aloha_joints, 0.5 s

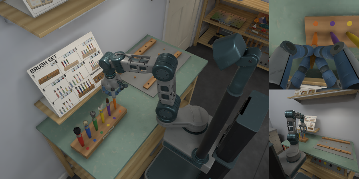R joints -38 20 2 107 9 71 -38, 507 176 195, 1 -5 -100, 68 73 -3, 10, tips 0 -14 156, 12 0 156, 0 15 156, -18 0 157. Torso joints 593. Base. Camera -86 751 1184, 39 -52 -76, -80 -60 0
[-0.660, 0.353, 0.032, 1.871, 0.160, 1.241, -0.668, 0.06, 0.000, -0.014, 0.156, 0.012, 0.000, 0.156, 0.000, 0.015, 0.156, -0.018, 0.000, 0.157, 0.593, 0.000, 0.000, 0.000]

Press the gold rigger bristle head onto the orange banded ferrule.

[-0.660, 0.353, 0.034, 1.874, 0.159, 1.237, -0.666, 0.31, 0.000, -0.035, 0.157, 0.035, 0.000, 0.157, 0.000, 0.034, 0.157, -0.034, 0.000, 0.157, 0.593, 0.000, 0.000, 0.000]
